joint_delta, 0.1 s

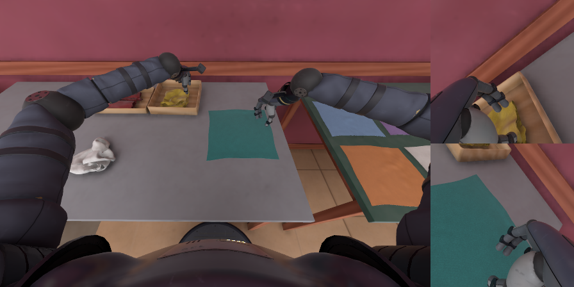R joints 91 54 -94 108 72 -61 37, 549 -196 102, -10 -4 -99, 92 38 -11, 39, tips 15 20 124, 24 74 125, 6 74 125, -10 40 66, -22 39 59. L joints 85 28 -87 75 45 -59 59, 740 135 126, 21 0 -98, -98 0 -21, 39, tips 15 -20 124, 24 -74 126, 6 -74 125, -10 -40 66, -21 -39 59. Torso joints 623. Base. Head 0 54. Camera 123 0 524, 58 0 -81, 0 -100 0

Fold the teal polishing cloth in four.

R500500500501495501506500t500499500i500500500m500500500r500500500l501500500 L500500500499503500498499t500500500i500500500m500500500r500500500l500500500 B500500500
